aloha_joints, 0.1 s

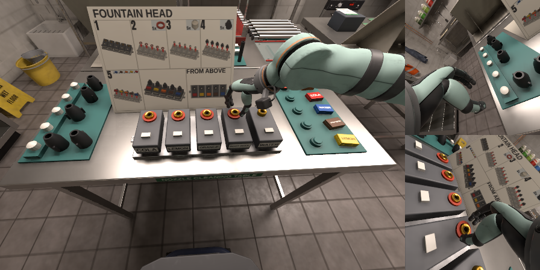R joints 97 72 -69 116 96 -68 55, 550 -126 87, 0 0 -100, 81 59 0, 34, tips 13 16 105, 18 63 106, 3 63 106. L joints 104 125 -84 118 106 -68 56, 462 483 142, 0 0 -100, -96 -26 0, 42, tips 12 -12 104, 18 -67 105, 4 -67 105. Torso joints 130. Base. Head -3 37. Camera 226 -4 404, 59 -5 -81, -6 -100 2
[1.813, 2.184, -1.465, 2.064, 1.843, -1.184, 0.975, 0.52, 0.012, -0.012, 0.104, 0.018, -0.067, 0.105, 0.004, -0.067, 0.105, 1.689, 1.256, -1.208, 2.023, 1.669, -1.179, 0.951, 0.42, 0.013, 0.016, 0.105, 0.018, 0.063, 0.106, 0.003, 0.063, 0.106, 0.130, 0.000, 0.000, 0.000, -0.059, 0.648]

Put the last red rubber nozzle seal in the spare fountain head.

[1.813, 2.184, -1.465, 2.064, 1.843, -1.183, 0.975, 0.52, 0.012, -0.012, 0.104, 0.018, -0.067, 0.105, 0.004, -0.067, 0.105, 1.692, 1.255, -1.207, 2.018, 1.675, -1.181, 0.947, 0.73, 0.013, 0.004, 0.105, 0.018, 0.075, 0.106, 0.003, 0.075, 0.106, 0.130, 0.000, 0.000, 0.000, -0.059, 0.648]
